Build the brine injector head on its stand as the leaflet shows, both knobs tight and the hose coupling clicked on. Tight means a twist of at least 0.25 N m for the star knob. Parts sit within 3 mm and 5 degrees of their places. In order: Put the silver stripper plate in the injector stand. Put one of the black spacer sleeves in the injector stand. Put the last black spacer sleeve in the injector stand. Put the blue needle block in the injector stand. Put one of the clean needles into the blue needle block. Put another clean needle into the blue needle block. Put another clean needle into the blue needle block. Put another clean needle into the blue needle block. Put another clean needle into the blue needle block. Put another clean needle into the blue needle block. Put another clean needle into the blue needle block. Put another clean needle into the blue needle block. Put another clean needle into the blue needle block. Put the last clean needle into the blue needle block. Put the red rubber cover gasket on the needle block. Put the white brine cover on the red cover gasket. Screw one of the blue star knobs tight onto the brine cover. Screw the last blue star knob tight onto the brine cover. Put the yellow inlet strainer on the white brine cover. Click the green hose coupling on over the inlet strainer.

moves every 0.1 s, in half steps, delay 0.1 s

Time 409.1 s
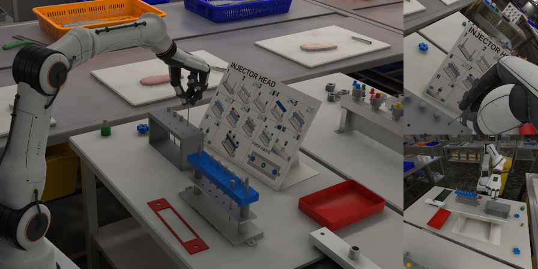C528 R495685667506600502583494555000t521554677i534574678m509575678r486558583l470558575e414622554

R498396494
R502414478
R508434459
R515456432
R520476413
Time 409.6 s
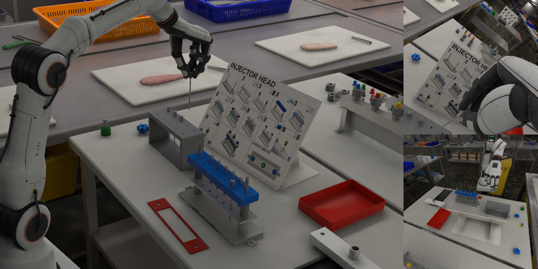C528 R497662661506600502583493555000t521554677i534574678m509575678r486560582l469559574e414622552

R526486405
R526486405
R523490403
R524494399
R525494396
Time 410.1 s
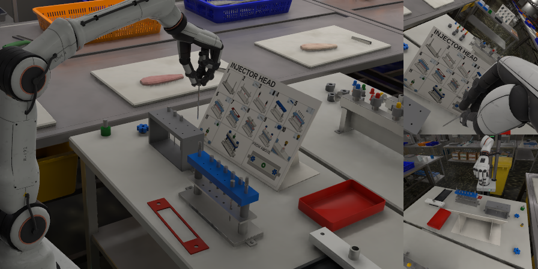C528 R503659635506600503583493556000t521554677i534574678m509575678r486560582l469559574e407618538

R527492396
R526494400
R527502402
R528512406
R533518406
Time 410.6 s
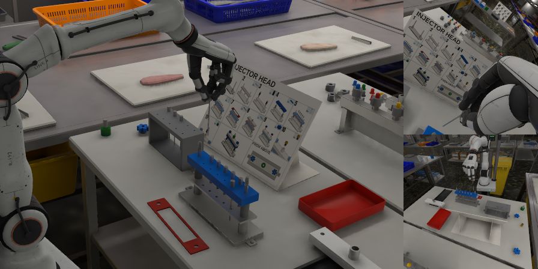C528 R511658608506600503583493556000t521554677i534574678m509575678r486560582l469559574e399617529

R534520408
R532524409
R530528416
R530534427
R522536451
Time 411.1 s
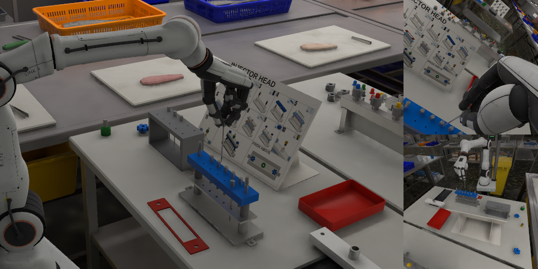C528 R520665584506600503583493556000t521554677i534574678m509575678r486560582l469559574e395618528

R514534469
R506518487
hold
hold
hold
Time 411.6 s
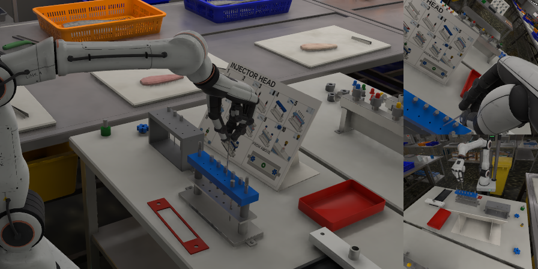C528 R523671578506600503583494555000t521554677i534574678m509575678r486560582l469559574e395617528

hold
hold
R498500501
R497500503
hold
hold
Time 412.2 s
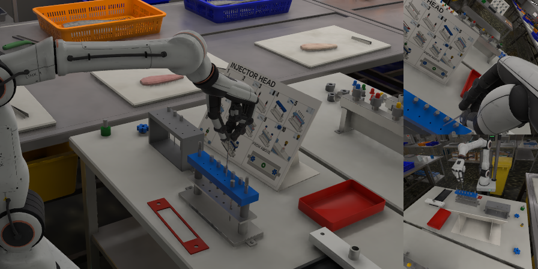C528 R522671579506600502583494555000t521554677i534574678m509575678r486560582l469559574e395617528

hold
R497502497
R496506495
R494508496499500498500
R494508496
R497506497
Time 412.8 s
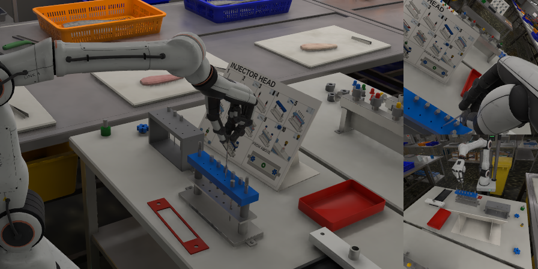C528 R522672578506600502583494555000t521554677i534574678m509575678r486560582l469559574e394618528

hold
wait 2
R500500500
R500502500
R499504498
R499506498
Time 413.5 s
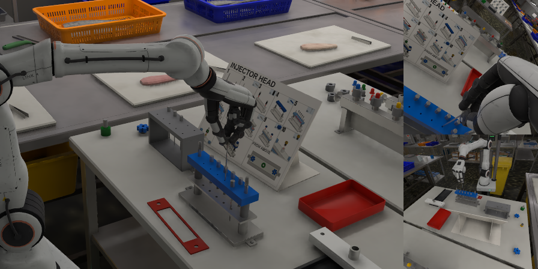C528 R522673578507600502583493555000t521554677i534574678m509575678r486560582l469559574e393618528

hold
R498502501
R498502501
hold
hold
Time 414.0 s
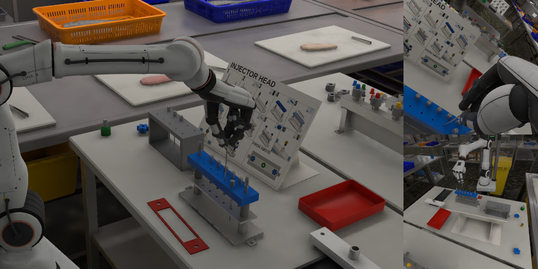C528 R522675578507600502583493555000t521554677i534574678m509575678r486560582l469559574e393618528

R499498498
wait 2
R499508498
R499518498
R499532498
R500542500
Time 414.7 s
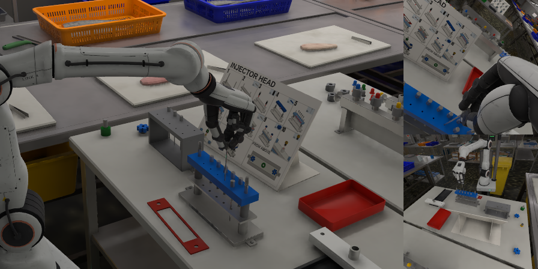C528 R522678578507600502583493555000t521554677i534574678m509575678r486560582l469559574e393618528

R500546500
R498544501
R498534501i499497499m500496498r499500499
R500522500
R500510500
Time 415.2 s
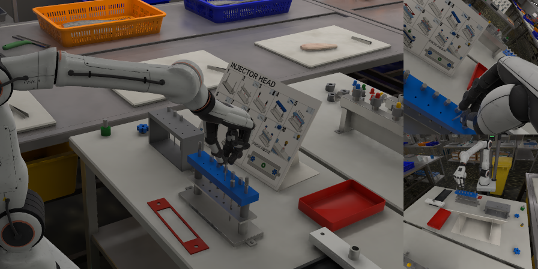C528 R522689578507600502583494555000t521554677i534574678m509575678r486560582l469559574e394618528

hold
hold
Rm500498499
hold
R499502498
R499510498
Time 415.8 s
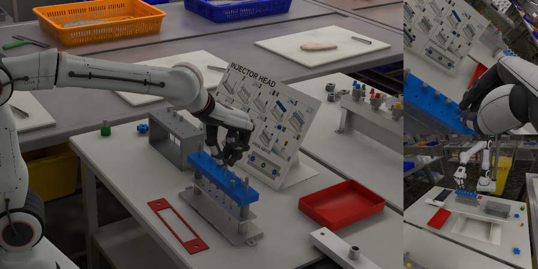C528 R522690578507600502583493555000t521554677i534574678m509575678r485560582l469559574e394618528

R498518501
R498524501
R500528500
R500528500
R500520500
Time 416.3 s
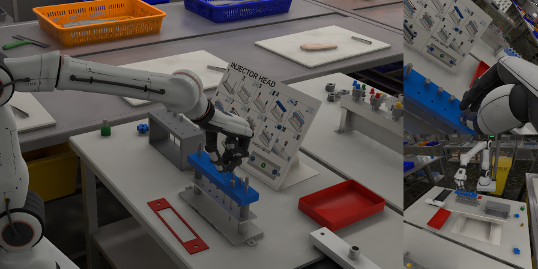C528 R522695578507600502583494555000t521554677i534574678m509576678r485560582l469559574e395618528

R498510501
R500504500
hold
hold
hold
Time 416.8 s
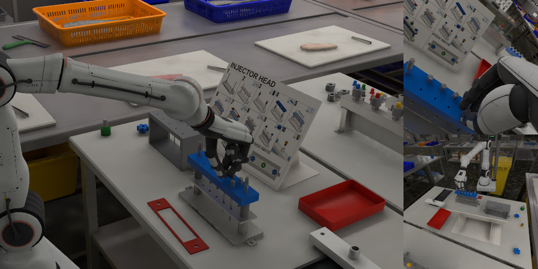C528 R522698578507600502583494555000t521554677i534574678m509576678r485560582l469559574e395617528

Rt500503499i500498499m500499499
Rt499500500i500499500m500499500
Rt500499500i500501500m500501500
Rt500498500i500502500m500502500
Rt500498500i500503500m500503500
Rt500497500i500503500m500503500
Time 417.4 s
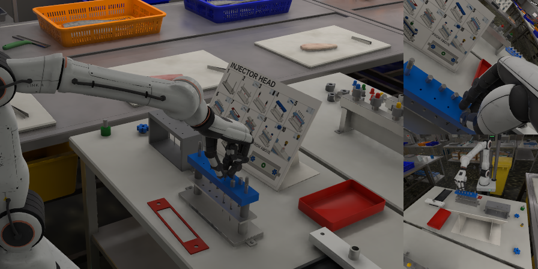C528 R522698578507600502583493555003t521552677i534575678m509577678r485560582l469559574e395617528

Rt500495500i499509500m500508500r500498503l500499502
Rt500496500m500506500r500498506l501496504
Rt500499500i500505500r500499505l501496505
Rr500500503l501497505
Rr500500503l500500502
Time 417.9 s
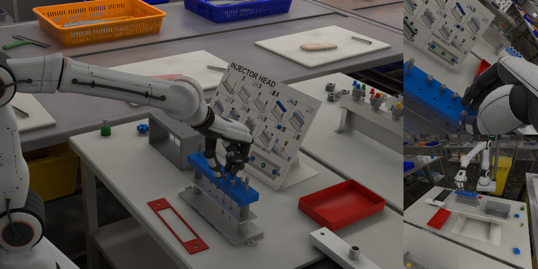C528 R522698578507600502583493555016t521547677i533584678m509585678r485558587l470555578e395617528

Rl501500503
Rr500500503
Rr500500503l501500503
Rr500500503
R497490499r500500503l500500502
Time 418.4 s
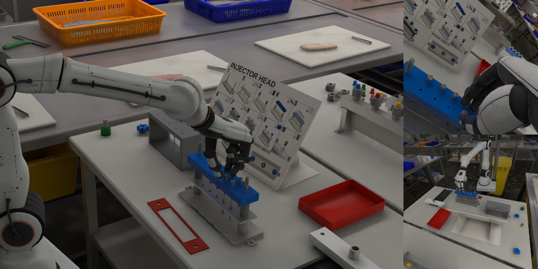C528 R522698578507600502583493555015t521548677i534584678m509585678r485558591l470555582e395617528

R499476498r500499502l500501502
R500466500
R498464501
R498472501
hold
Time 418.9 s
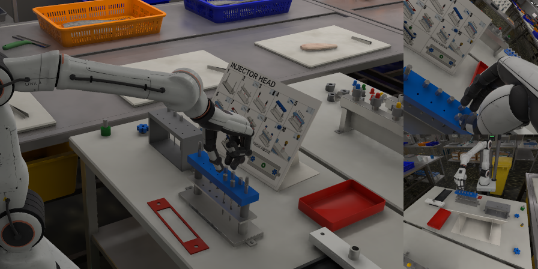C528 R522692578507600502583493555015t521548677i534584678m509585678r486557594l470556585e394618528

R500498500
hold
hold
R493486509t500496500i500504500m500504500
R488474524t500498500i500503500m500502500
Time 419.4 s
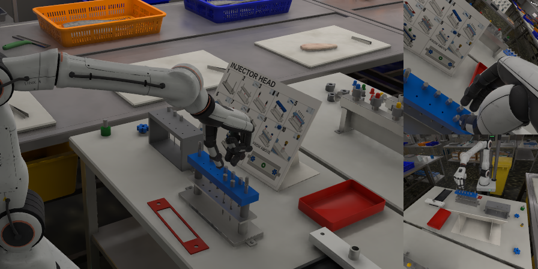C528 R522690578507600502583494555015t521548677i534584678m509585678r486557594l470556585e394618528

R477474552t501496500i500504500m500504500
R469484576
R464490591
R463492593501500502500
R463494593
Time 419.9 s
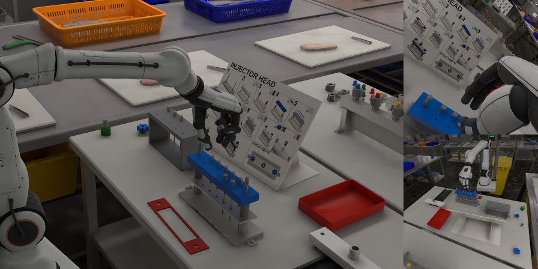C528 R514686597507600501583494555024t522544677i534589678m509589678r486557594l470556585e393618526

R464496591
R465498593
R468500591
R470506595
R473510594
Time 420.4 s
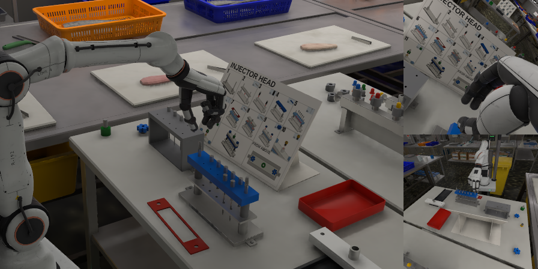C528 R505685622506600501583494555024t522544677i534589678m509589678r486557594l470556585e399617529

R477512597
R477512597
R476510595
R475510593
R475510591
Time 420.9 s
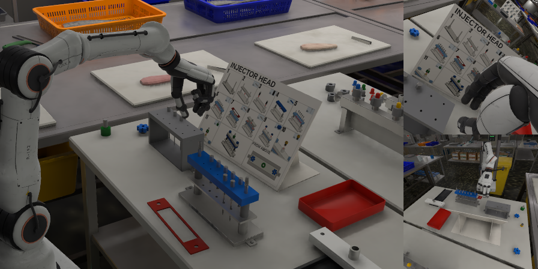C528 R498688649506600501583495555024t522544677i534589678m509589678r486557594l470556585e408619541

R472512590
R472520585
R472528579
R477530558
R484524532
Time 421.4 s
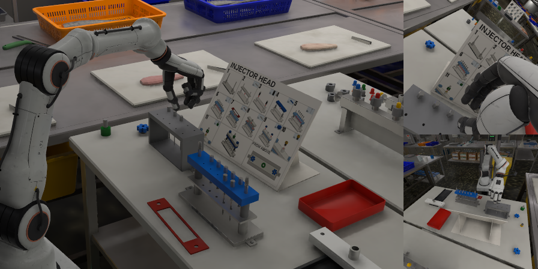C528 R490695673506600501583495555024t522544677i534589678m509589678r486557594l470556585e414623557

R492512512504500500500
hold
hold
hold
hold
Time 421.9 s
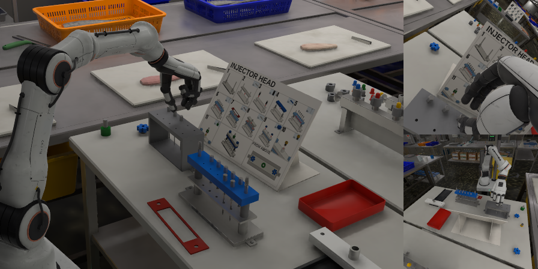C528 R489697676505600502583494555024t522544677i534589678m509589678r486557594l470556585e415624560

hold
R500498494
hold
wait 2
R502502495
R504508494
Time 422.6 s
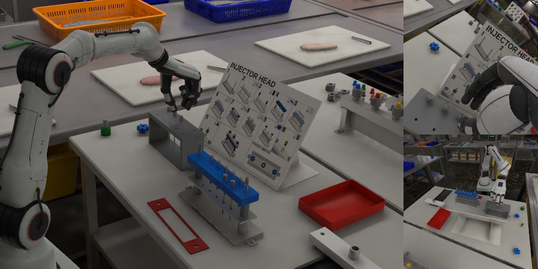C528 R489697676505600502583494555024t522544677i534589678m509589678r486557594l470556585e415624559

R504516494
R504522494
R505526496
R503526497
R500518496
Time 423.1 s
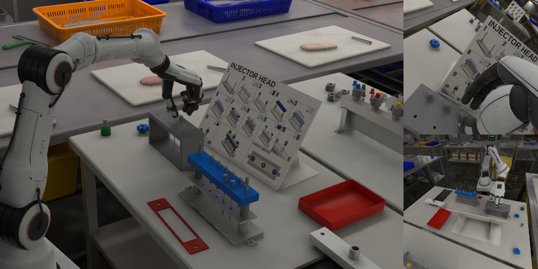C528 R490703675505600502583494555024t522544677i534589678m509589678r486557594l470556585e415624560

R499510496
R499504496
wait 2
Rt500506500i500495500m500495500
hold
Rt500506500i500494500m500495500
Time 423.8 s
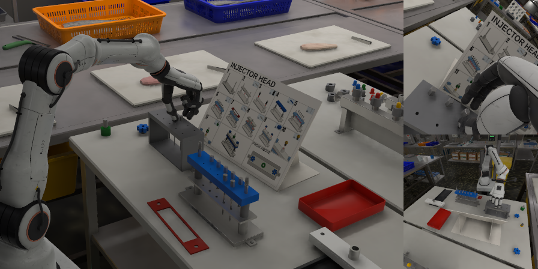C528 R490705675505600502583494555023t521544677i534588678m509588678r486557594l470556585e416625560

Rt500505500i500494500m500494500
Rt500505500i500494500m500495500
Rt500505500i500494500m500494500
Rt500505500i500494500m500494500
Rt500501500i500495500m500494500
